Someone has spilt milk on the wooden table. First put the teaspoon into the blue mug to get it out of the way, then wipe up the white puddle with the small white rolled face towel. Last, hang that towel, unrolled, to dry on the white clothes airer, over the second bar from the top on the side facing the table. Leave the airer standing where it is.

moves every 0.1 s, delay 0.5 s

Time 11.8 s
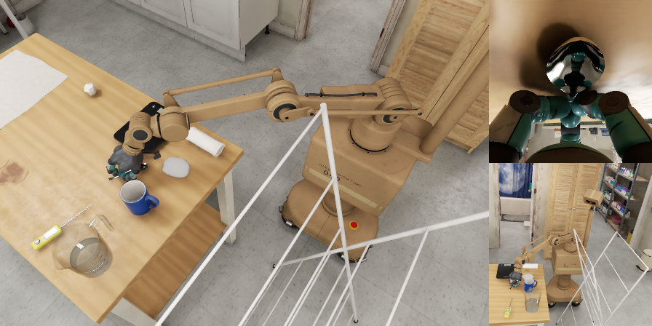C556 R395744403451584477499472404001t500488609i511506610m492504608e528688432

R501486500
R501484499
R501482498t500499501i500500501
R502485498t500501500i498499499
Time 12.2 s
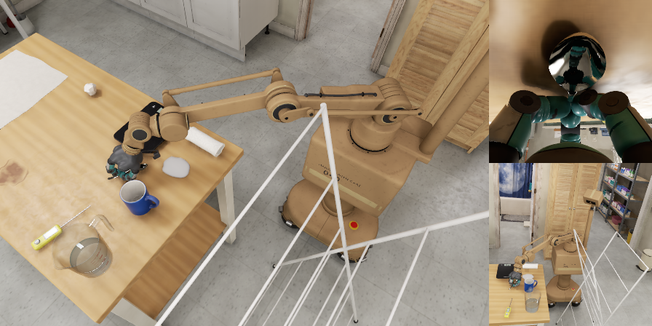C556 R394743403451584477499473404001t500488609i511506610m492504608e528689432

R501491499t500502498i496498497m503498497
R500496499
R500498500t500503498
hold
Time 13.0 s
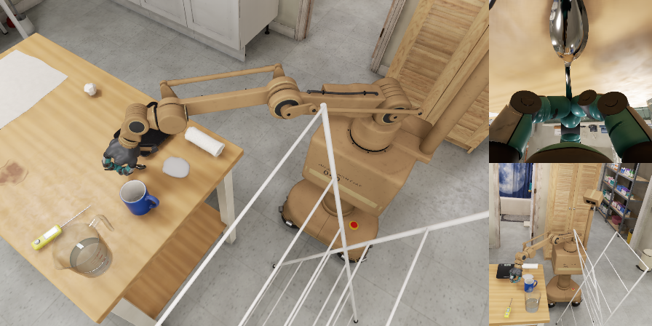C556 R395734402451584477499473404000t500489609i510506610m492504608e529684432

R502481497498499503500m504498497
R502473496497499505500
R503466494497499506500
R503461493496499508500
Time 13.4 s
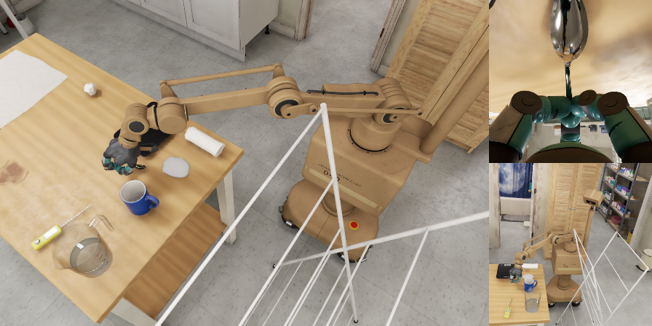C556 R395733402450584477499473404000t500489609i510506610m492505609e529684432

R504460490495498509500i496498496
R505464486495498509500
R506469480495498509500
R508475472495498509500
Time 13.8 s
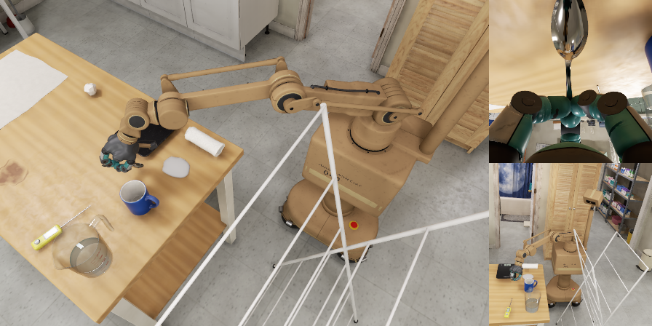C556 R395726401447581474501470404000t500489609i510506610m492504609e531677432

R510481466495498509500
R511485462495499510500
R512488461495499510500
R511489465495498508500
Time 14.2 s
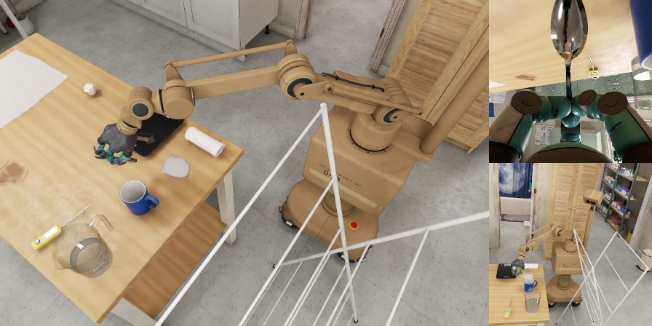C556 R396709397439572468507465407000t500489609i510506610m492504609e537663432

R509491471496498506500
R507493479497499505500
R505495487
R503498494499500502500
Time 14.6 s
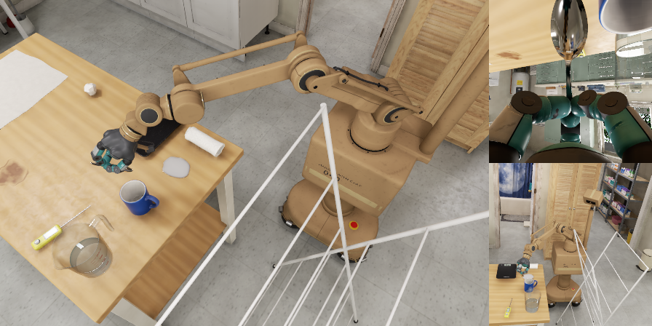C556 R400701382430561462515460409000t500489609i510506610m492504609e543654428

hold
hold
R500499501
hold
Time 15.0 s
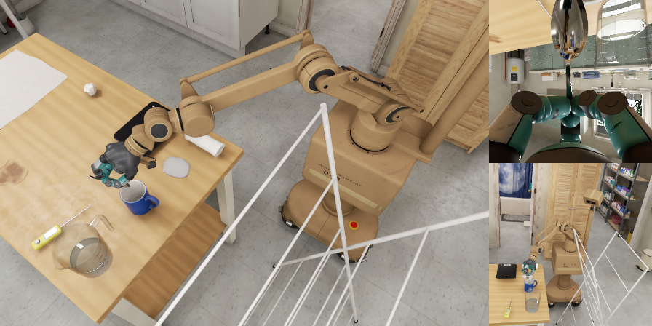C556 R404697370425551457521457412000t500489609i510506610m492504609e547650424

hold
R501503501
R502508501
R503515502
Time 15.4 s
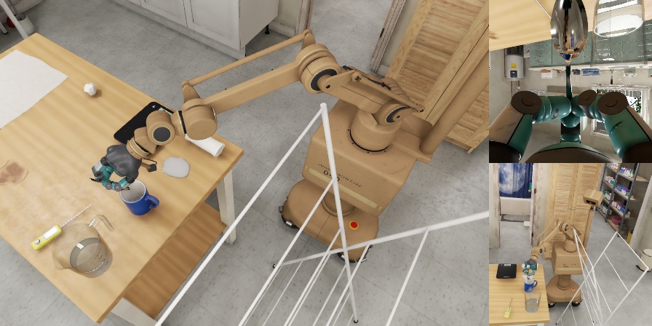C556 R404696368424549457521457413000t500489609i510506610m492504609e547650424

R505520503
R505523504
R505523503
R505521502
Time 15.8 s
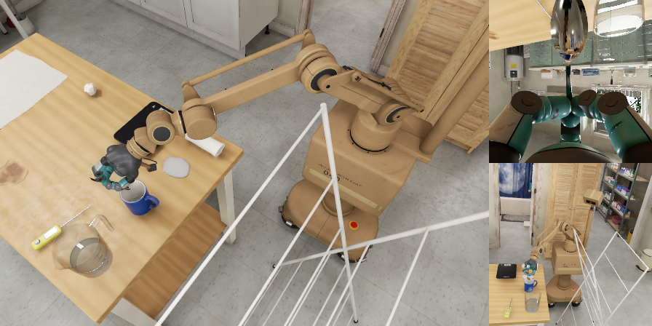C556 R405697368425550457521457413000t500489609i510506610m492504609e547650424

R505518502
R504515503
R503513502
R502509501
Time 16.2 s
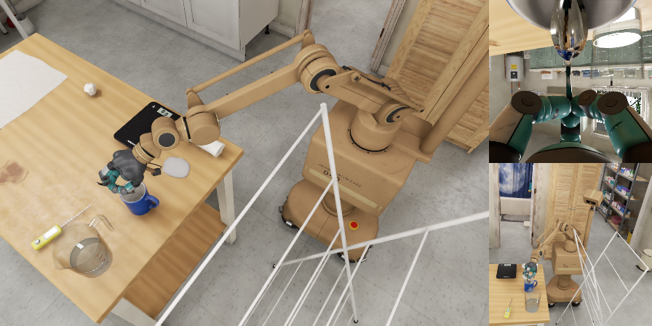C556 R406705369424549457521456413000t500489609i510506610m492504609e547650424

R502506501
R501503501
hold
hold
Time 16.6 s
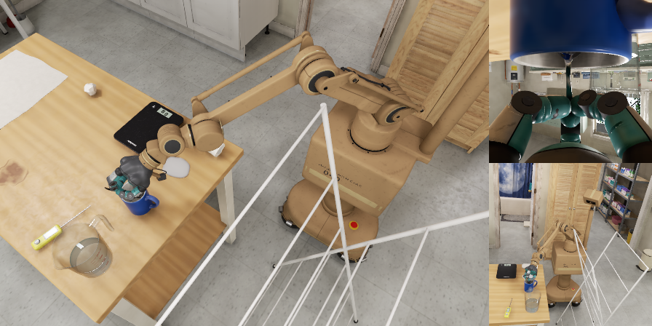C556 R408713370424549457521456413000t500489609i510506610m492504609e546651424

hold
hold
hold
Rt500500499i499500497m500500498
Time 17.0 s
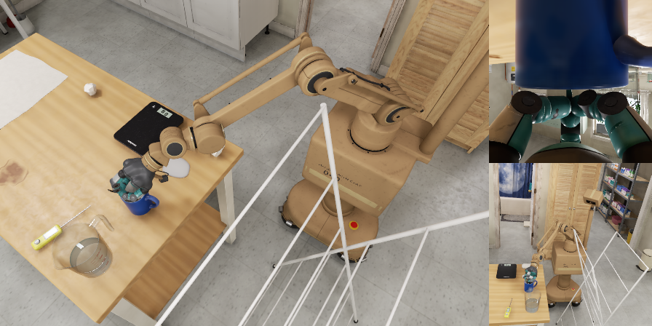C556 R409717371424549457521456413000t500489609i510506610m492504609e546652424

Rt500494500i504502499m494503500
Rt500489502i508504499m489506502
Rt500491501m490506502
Ri507504500
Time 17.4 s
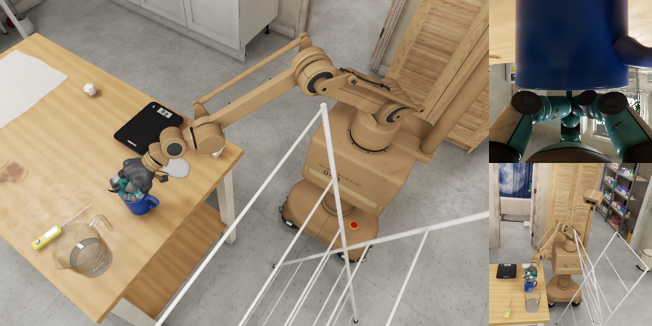C556 R409717371425550457521457413000t500489609i510506610m492504609e546652424

Ri504502501
Ri502501501
hold
hold
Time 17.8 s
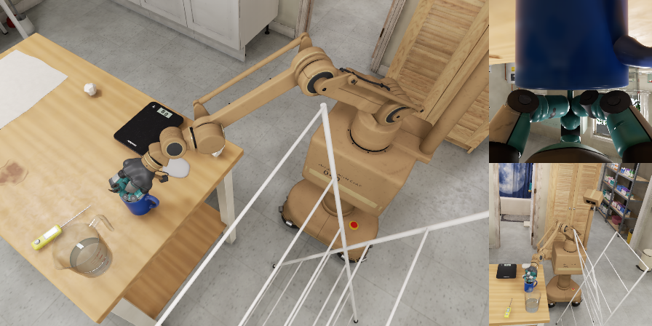C556 R409717371425550457521457413008t500485609i513507609m489506608e546652424

hold
hold
R500499500
R501497501
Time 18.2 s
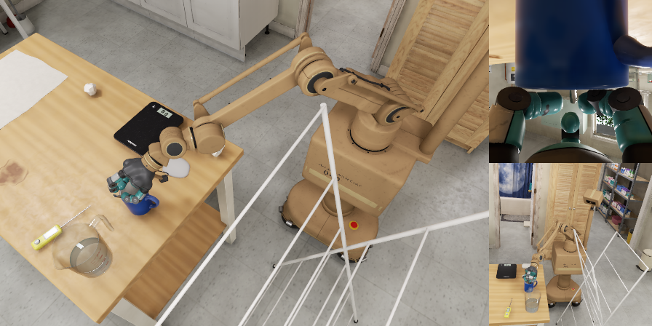C556 R409716371425550457521457412021t500479610i518511609m482510610e546652424

R503494502
R506488503
R509484505500500499500
R512483509501501497500
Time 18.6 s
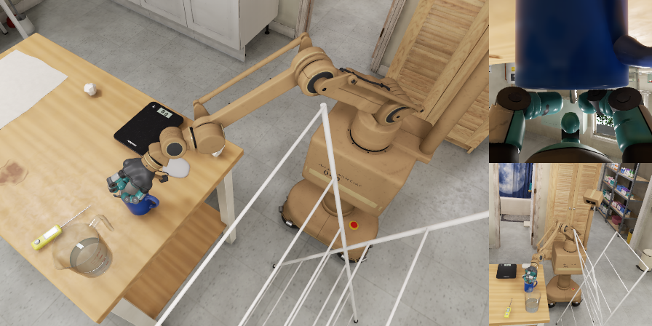C556 R409716371425550457521457412021t500479610i518511610m482511610e546652424

R515483514501502495500
R518486519502504492500
R521490524503506489500
R522493527504508486500
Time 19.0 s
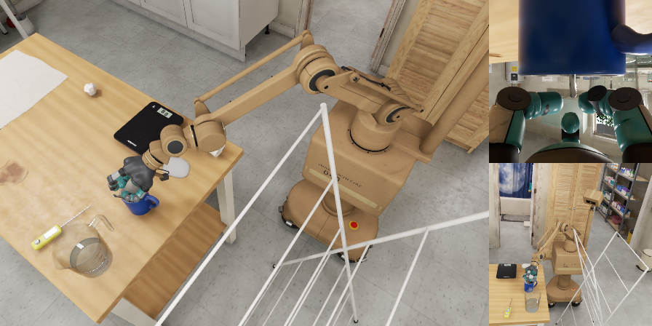C556 R410714371425550457521457412022t500479610i518511610m482511610e547650424

R523495529504508484500
R523496530504509483500
R523496530504509483500
R524496530504508483500
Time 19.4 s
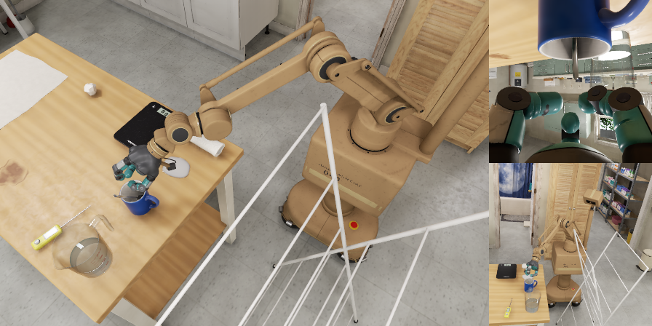C556 R416707377427556460515457411022t500479610i518511610m482511610e553642427

R524498530504508483500
R524502530504508484500
R524507530504508484500
R524513531504508485500
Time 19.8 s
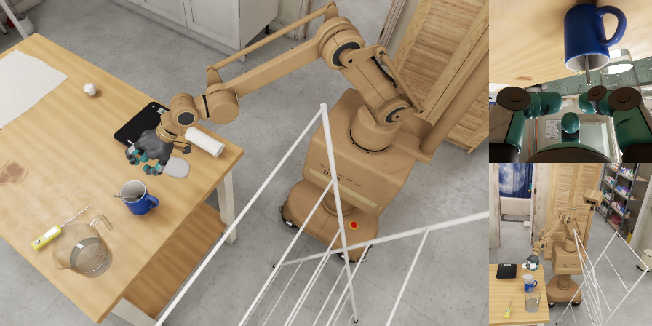C556 R426705389438573472495460408022t500479610i518511610m481511610e560634431

R524518532504508485500
R524521531504507485500
R524522531504507485500
R524522531504507486500
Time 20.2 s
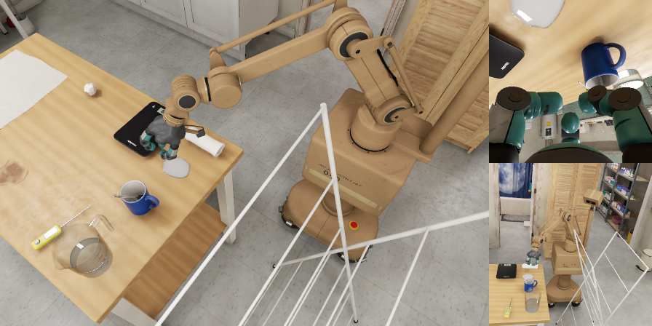C556 R437704402454587482476468408022t500479610i518511610m481511610e564631434

R524522531504507486500
R522520528503507487500
R518517524503506488500
R513512517502504491500
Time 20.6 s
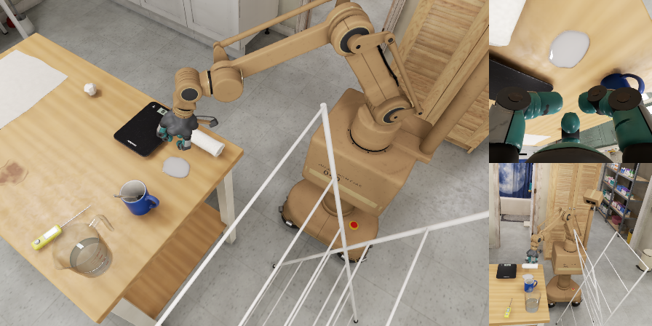C556 R448711415472596491460480411022t500479610i518511610m481511610e565630437

R508508511502502494500
R504504505
hold
hold
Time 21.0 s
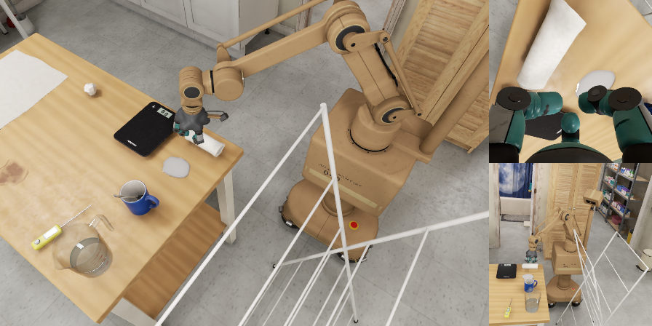C556 R458721427491600497448493415022t500479610i518511610m481511610e563630440

hold
Rt500498502i502501502m498501502
Rt500485510i512507510m488507510
Rt500463514i531518514m469518514
